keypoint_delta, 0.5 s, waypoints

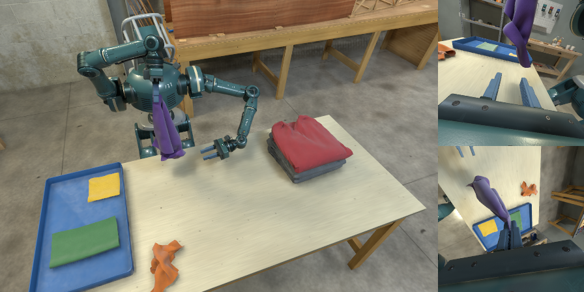R -252 608 888, -5 90 -44, 33 -40 -85, 2. L -77 996 951, -94 13 -32, -33 0 94, 40. Base. Camera 1938, 0 70 71, 100 0 0

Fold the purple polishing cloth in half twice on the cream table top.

R501552486501497496498501504 L500500500
